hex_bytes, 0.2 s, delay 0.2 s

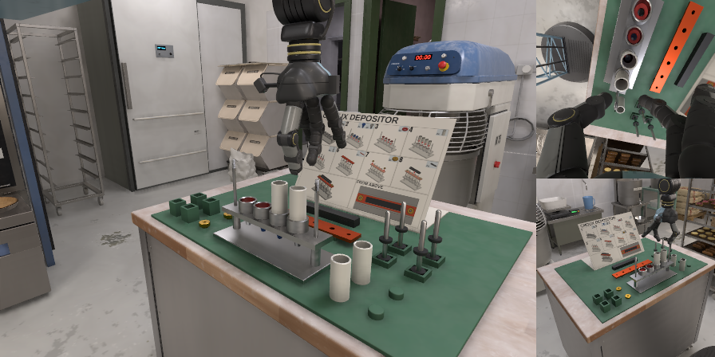R 67 146 631, 1 100 1, 53 -2 85, 44, tips 0 -35 176, 30 116 165, 0 33 178, -30 122 160. Camera 1277, -1 28 96, 100 2 0

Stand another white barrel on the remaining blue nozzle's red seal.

6D27BA83C800805643B4B80080080080081B7E4800800800800800800
